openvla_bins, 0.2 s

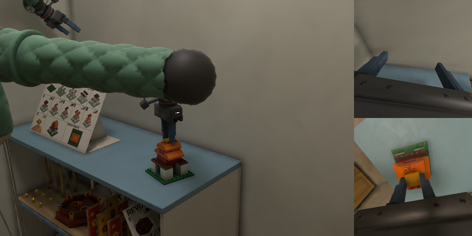R -29 70 1365, 2 95 32, -56 -25 79, 31. L -496 -410 1849, 65 46 60, 65 6 -76, 110. Base. Camera 643, -1 -95 -32

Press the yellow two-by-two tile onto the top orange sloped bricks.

128 125 127 128 128 128 49 128 128 128 128 128 128 255 128 128 128
